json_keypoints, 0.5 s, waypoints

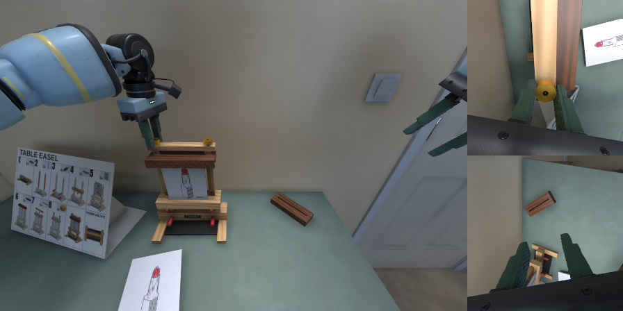R 493 -349 416, 38 18 -91, -84 -33 -42, 42. L 641 224 341, 0 1 -100, -97 25 0, 24. Base. Camera 220 0 545, 86 0 -52, 0 -100 0
{"right": {"points": [447.4, -371.3, 524.7, 519.1, -339.0, 428.9, 466.8, -359.4, 402.9]}, "left": {"points": [640.9, 223.1, 461.5, 620.0, 229.7, 341.4, 663.0, 218.8, 341.5]}, "base": [0.0, 0.0, 0.000]}

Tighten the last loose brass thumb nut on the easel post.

{"right": {"points": [447.5, -371.8, 524.6, 519.2, -339.4, 428.8, 466.9, -359.8, 402.7]}, "left": {"points": [640.8, 221.5, 460.3, 637.8, 231.8, 340.4, 643.3, 212.6, 340.2]}, "base": [0.0, 0.1, 0.000]}
